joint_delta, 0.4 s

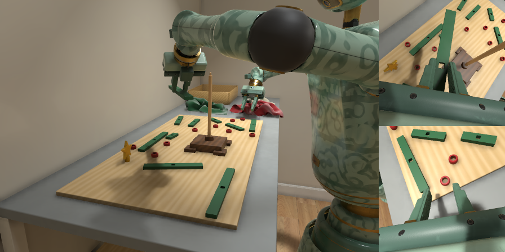R joints 93 112 -100 93 -66 85 -123, 322 -534 68, 30 61 -73, 90 -44 -1, 41. L joints 114 34 -89 96 -91 62 -26, 578 18 236, 24 -64 -73, -94 -34 -1, 23. Torso joints 227. Base. Camera 456 823 341, 11 -96 -26, -99 -12 0

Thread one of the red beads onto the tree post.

L518422543410602609281477
